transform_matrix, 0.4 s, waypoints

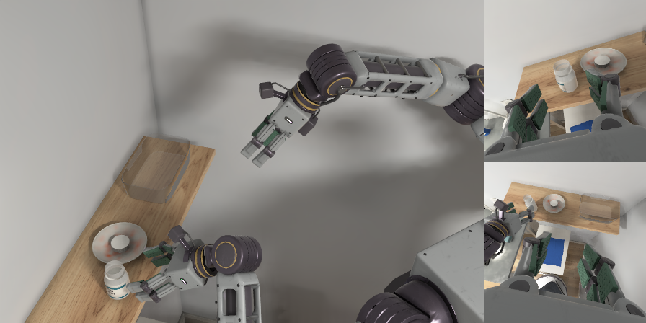R 456 296 291, 34 44 -84, 66 -74 -12, 60. L 423 585 87, 58 61 -53, 72 -69 0, 80. Camera -307 763 1054, 65 -36 -67, -49 -87 0
right matrix: 0.672 0.660 0.336 0.456 0.510 -0.742 0.436 0.296 0.537 -0.121 -0.835 0.291; gripper: 0.060
left matrix: 0.368 0.724 0.583 0.423 0.383 -0.690 0.615 0.585 0.847 -0.003 -0.531 0.087; gripper: 0.080

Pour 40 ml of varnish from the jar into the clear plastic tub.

right matrix: 0.672 0.660 0.336 0.456 0.510 -0.742 0.435 0.295 0.536 -0.121 -0.835 0.291
left matrix: 0.370 0.724 0.582 0.450 0.384 -0.690 0.614 0.610 0.846 -0.003 -0.533 0.065; gripper: 0.077
